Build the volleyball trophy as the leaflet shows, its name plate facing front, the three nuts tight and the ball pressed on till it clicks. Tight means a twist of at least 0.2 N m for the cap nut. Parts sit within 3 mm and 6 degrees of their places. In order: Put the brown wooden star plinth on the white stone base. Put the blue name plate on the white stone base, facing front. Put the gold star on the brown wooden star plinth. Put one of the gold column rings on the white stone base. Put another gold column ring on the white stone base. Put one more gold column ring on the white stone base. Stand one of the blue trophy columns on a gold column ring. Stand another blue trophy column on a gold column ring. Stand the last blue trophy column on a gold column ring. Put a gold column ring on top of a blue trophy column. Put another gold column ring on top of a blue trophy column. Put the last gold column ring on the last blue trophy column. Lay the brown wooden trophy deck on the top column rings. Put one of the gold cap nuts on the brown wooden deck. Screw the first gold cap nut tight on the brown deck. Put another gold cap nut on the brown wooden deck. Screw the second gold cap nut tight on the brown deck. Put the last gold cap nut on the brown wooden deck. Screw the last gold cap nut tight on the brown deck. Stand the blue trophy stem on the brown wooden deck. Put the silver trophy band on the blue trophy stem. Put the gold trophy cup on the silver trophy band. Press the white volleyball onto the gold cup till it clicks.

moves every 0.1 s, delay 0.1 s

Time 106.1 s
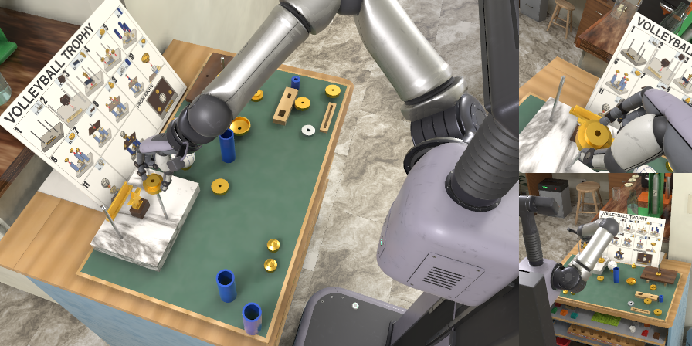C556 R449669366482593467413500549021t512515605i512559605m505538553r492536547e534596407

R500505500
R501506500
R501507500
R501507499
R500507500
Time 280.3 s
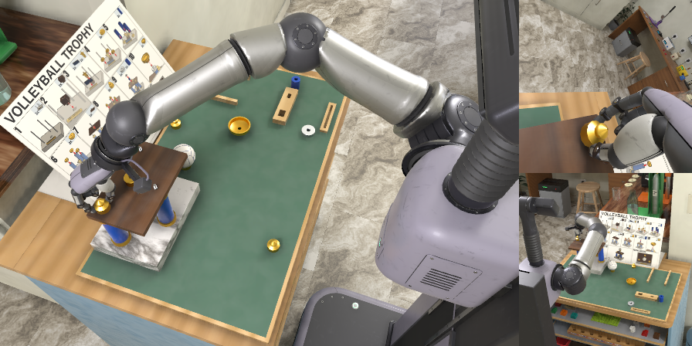C556 R427670354500600499404499473009t507526604i517556606m506538559r491535552e516611392

hold
Rt504498500i498500500
Rt502495500i498503500
Rt501494500i499504500
R501499498t496496500i503502499
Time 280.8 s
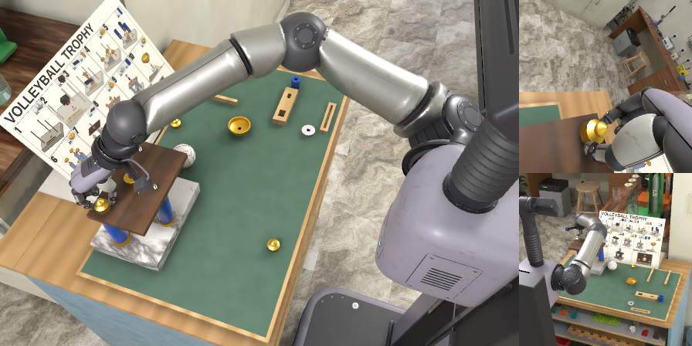C556 R427670354500600499404499473014t512522604i512558606m506538559r491535552e516611392

Rt490500500i510499499
Rt486505500i514495500
Rt487508500i512493500
Rt495509500i505492500
Rt503511499i497490498
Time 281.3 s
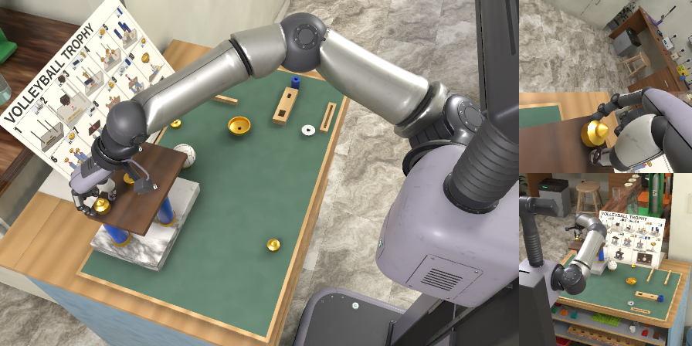C556 R427670354500600499404500473010t497524605i527555605m506538559r491535552e516611392

Rt510513499i493487497
Rt511508500
Rt511506500i494489497
Rt510507499i493489496
Rt510507498
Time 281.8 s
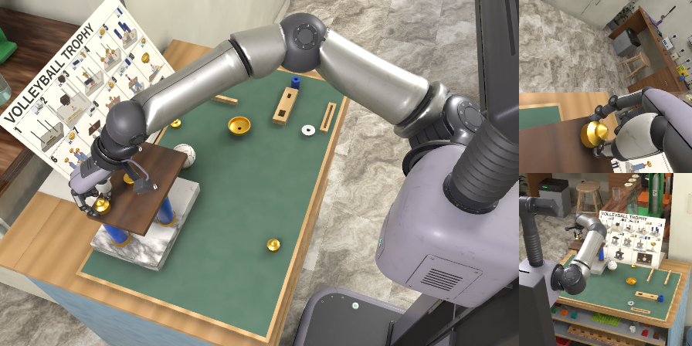C556 R427670354500600499404499473004t501529605i525553606m506538559r491535552e516612392

Rt511508497i493489495
Rt512509496i494488495
Ri494488495
Rt511511496i496487496
hold
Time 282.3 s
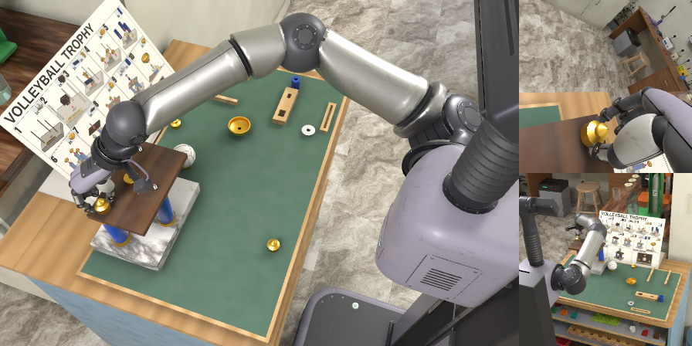C556 R427670354500600499404499473009t507525604i517555606m506538559r491535552e516612392

Rt504499500i498500500
Rt503496500i499502500
Rt502494500i499504500
R501499498t499496500i501503500
Rt492499500i506500500
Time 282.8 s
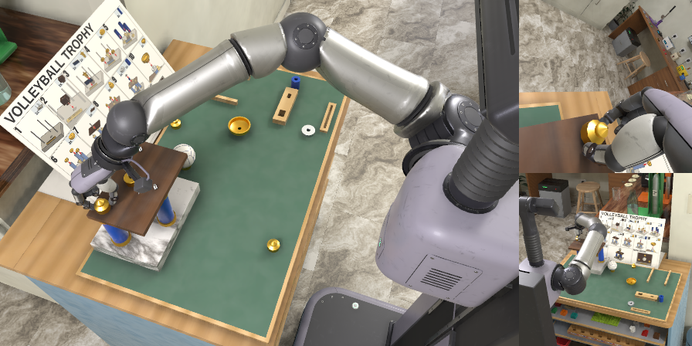C556 R427670354500600499404499473016t513520604i512559606m506538559r491535552e516611392

Rt487503500i512496500
Rt486507500i514493500
Rt491508500i508492499
Rt500510499i501491498
Rt508512499i494488497
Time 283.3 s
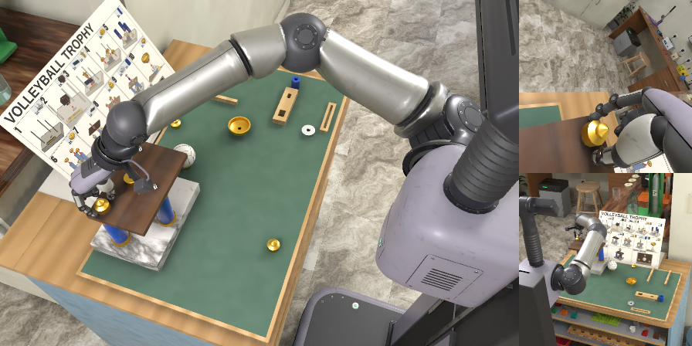C556 R427670354500600499404500473009t497524604i527554606m506538559r491535552e516612392

Rt510512498i492486496
Rt510507500i493489497
Rt510506499i494489496
Rt511506499i494489496
Rt511507498i494489496
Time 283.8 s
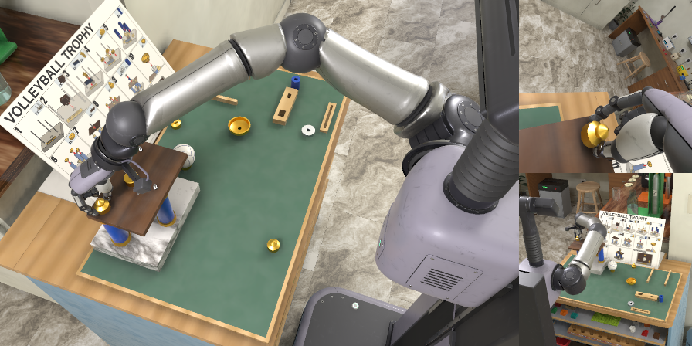C556 R427670354500600499404499473004t501528604i524553606m506538559r491535552e516612392

Rt511508497i493489495
Rt512509496i494488495
Rt511510496i495488495
Rt510511496i497487496
hold
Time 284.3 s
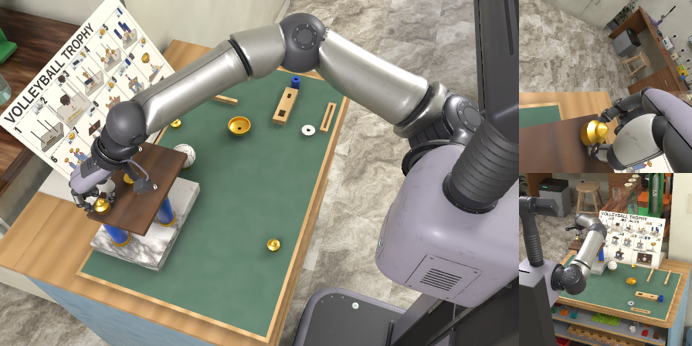C556 R427671354500600499404499473009t509525604i515555605m506538559r491535552e516612392

Rt503497500i499501500
Rt502494500i500504500
Rt500494500
R501499498t495497500i504502500
Rt489502500i510498500
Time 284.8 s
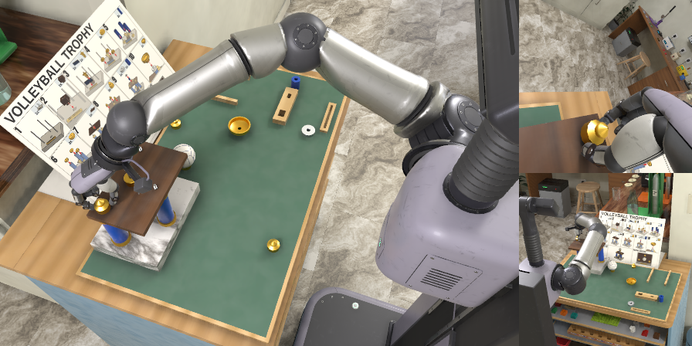C556 R427670354500600499404499473017t512519604i513559605m506538559r491535552e516612392

Rt485506500i513494500
Rt489508500i511493499
Rt496509500i504492499
Rt505511500i497489498
Rt510513499i493487497
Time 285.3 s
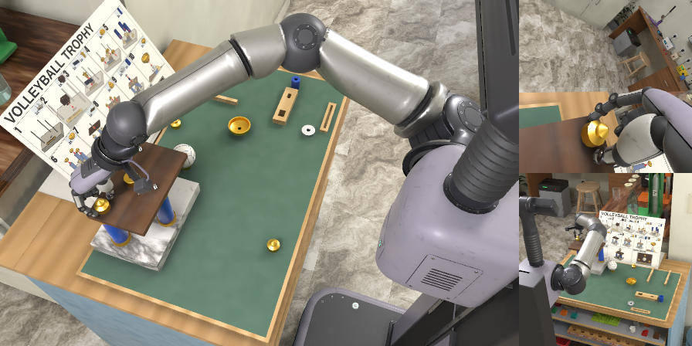C556 R427671354500600499404499473005t498527604i527553605m506538559r491535552e516612391

Rt511507500i493489497
Rt510506499
Rt510506499i493489496
Rt510507498i493489496
Rt511508497i493489495
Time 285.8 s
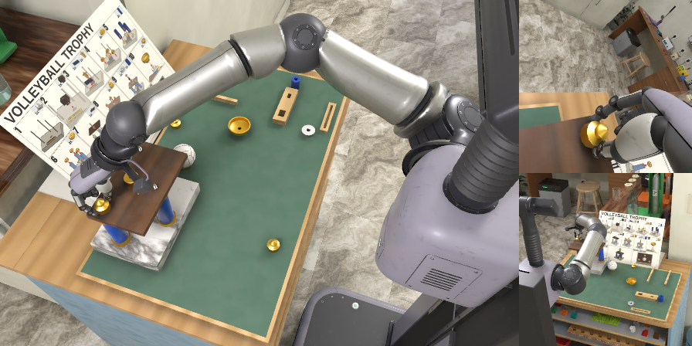C556 R427670354500600499404499473005t502528604i523553606m506538559r491535552e516612392

Rt511509496i494489495
Rt511510496i495488495
Rt510511496
Rt509512497i498487497
Rt504498500i498501500
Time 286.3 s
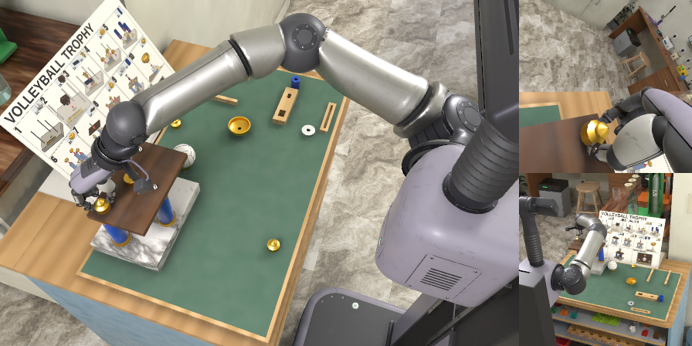C556 R427671355500600499404499473009t509525604i514555605m506538559r491535552e516612392

Rt503495500i499504500
Rt502494500i499505500
Rt498496500i502503500
Rt491500500i508500500
Rt486504500i513495500
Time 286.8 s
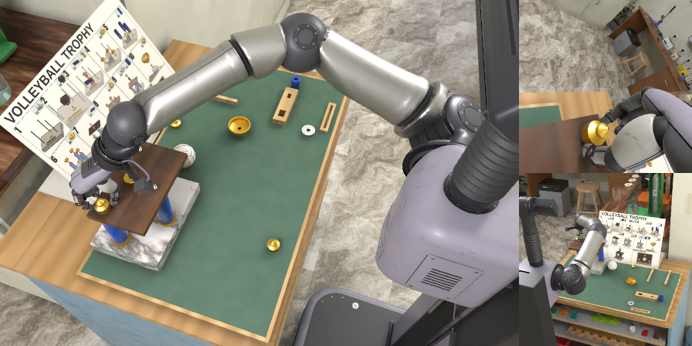C556 R427670354500600499404499473017t511519604i513560606m506538559r491535552e516612391

Rt486507500i513493500
Rt493508500i507492499
Rt502511499i499490498
Rt509513499i493487497
Rt510512498i492486496
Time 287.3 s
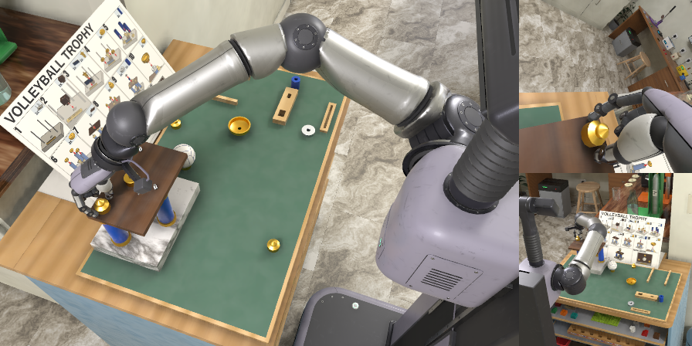C556 R427671354500600499404499473003t499529604i526552605m506538559r491535552e516612391

Rt511506500i494489497
Rt511506499i495490496
Rt511506499i494489496
Rt511507498i493489496
Rt511508497i493489495
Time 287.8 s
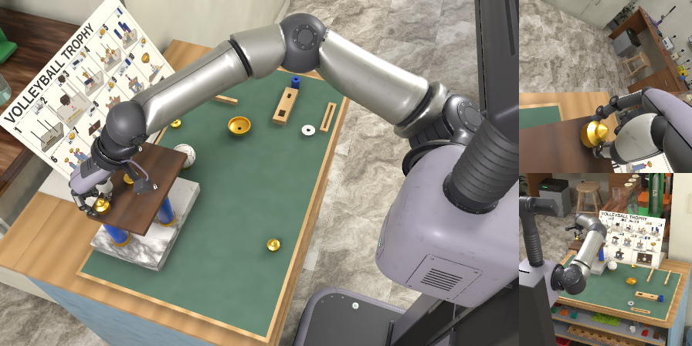C556 R427671354500600499404499473005t502528604i523553606m506538559r491535552e516612392

Rt511509496i494488495
Rt511511496i496488495
R502499499i498487496
hold
Rt503496500i499502500
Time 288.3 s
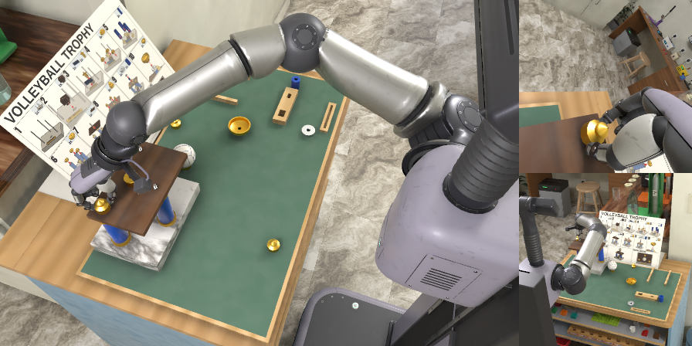C556 R427671355500600499404499473009t511525604i513555605m506538559r491535552e516612392

Rt502494500i499505500
Rt500494500i500504500
R501499498t494497500i505502500
Rt488502500i511497500
Rt486506500i514494500
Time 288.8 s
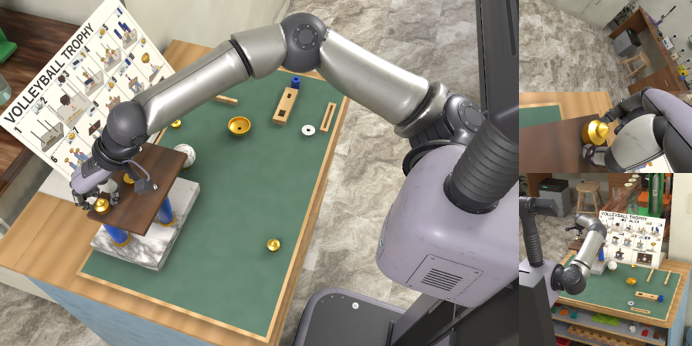C556 R427671354500600499404499473017t511519604i514560605m506538559r491535552e516612392

Rt490508500i510492500
Rt498510500i502491499
Rt506512499i495488497
Rt510513499i492486496
Rt511507500i494489497
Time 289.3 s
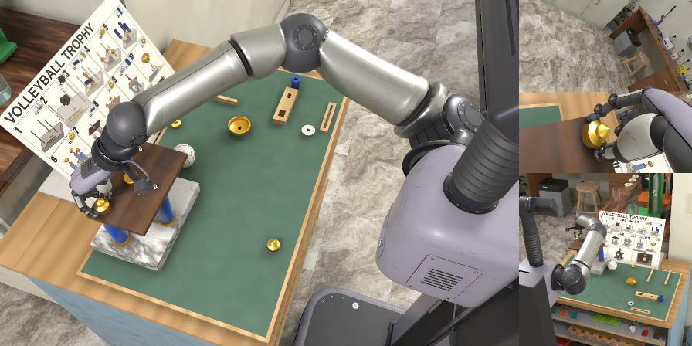C556 R427671354500600499404499473003t499529604i526552605m506538559r491535552e516612391

hold
Rt510506499i495489496
Ri494489496
hold
Rt509508498
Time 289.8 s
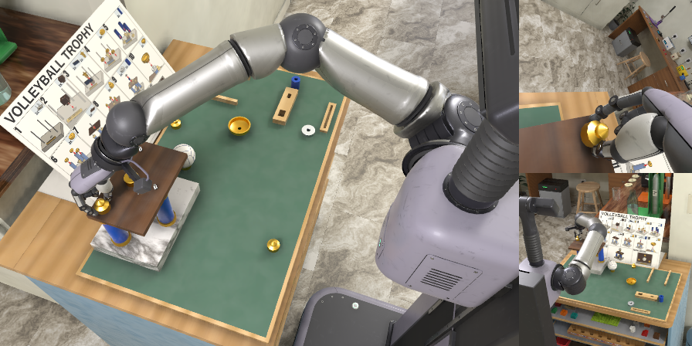C556 R427671354500600499404499473005t502528604i524553606m506538559r491535552e516612392

Rt509508498i495489496
hold
hold
Rt505509498
Rt500503499i500495498
